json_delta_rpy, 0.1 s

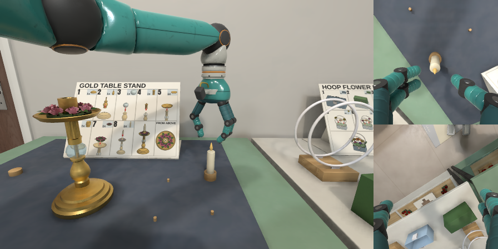R 418 -303 337, 4 -1 -100, 0 100 -1, 126, tips 0 -75 146, 12 74 147, -12 74 147. L 612 229 144, 0 0 -100, 6 100 0, 45, tips 0 32 145, 12 -30 147, -12 -30 147. Base. Camera 188 49 296, 82 50 -26, 52 -85 0

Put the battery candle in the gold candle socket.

{"left": {"position": {"x": 0.4, "y": 1.2, "z": -6.1}}}
